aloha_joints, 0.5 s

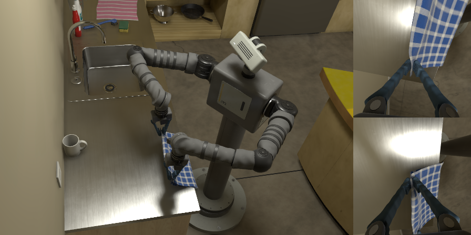R joints 101 55 -96 125 -114 106 160, 405 -210 96, -4 3 -100, -84 55 5, 3. L joints 98 16 -96 84 -115 100 -91, 570 2 98, 7 -6 -100, -78 62 -9, 3. Camera 1343 523 1567, -55 -38 -75, -64 76 8
[1.717, 0.278, -1.668, 1.469, -2.009, 1.744, -1.592, 0.03, 1.759, 0.954, -1.670, 2.189, -1.992, 1.858, 2.786, 0.03]

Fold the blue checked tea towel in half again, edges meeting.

[1.543, 0.131, -1.630, 1.199, -2.122, 1.424, -1.550, 0.00, 1.656, 0.971, -1.751, 1.900, -2.096, 1.749, 2.611, 0.01]
